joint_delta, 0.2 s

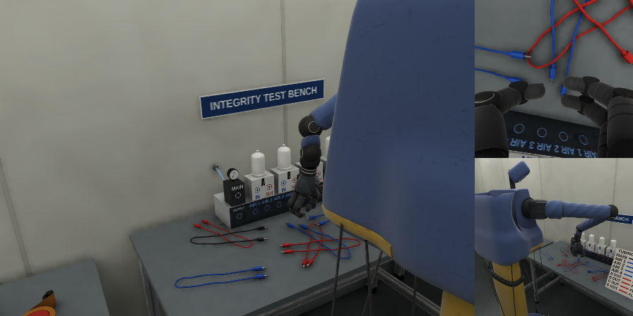R joints 83 45 -120 111 -54 -23 56, 652 -257 76, 14 1 -99, -9 100 0, 24, tips 0 -24 159, 15 22 160, -15 22 160. Torso joints 934. Base. Camera -361 719 799, 79 -52 -32, -57 -82 -6

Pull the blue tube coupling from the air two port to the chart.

R497470513467493518499501t500500500i500500500m500500500 B500500500
